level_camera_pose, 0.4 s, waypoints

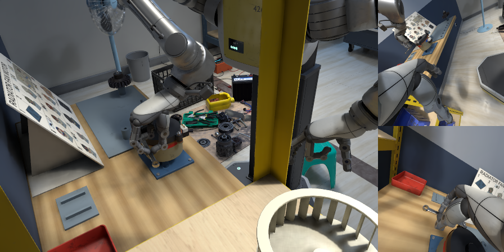R -129 447 557, -12 98 -18, -93 -18 -32, 0, tips 18 43 123, 20 60 124, 7 49 68, -11 47 61. L 267 501 549, 0 100 1, 95 0 -31, 104, tips 9 10 133, 26 -112 134, 7 -112 135, -11 -43 71. Base. Camera 553, -5 56 82, 100 8 0
R468612389488598482407482468000t500500500i500500500m500500500r500500500 L567625387500600501595500469104t500500500i500500500m500500500r500500500 B500500500

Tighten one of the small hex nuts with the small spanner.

R467612389488598482407482468000t501510496i501491495r500499501 L567625387500600501595500469103t500500501m500499500
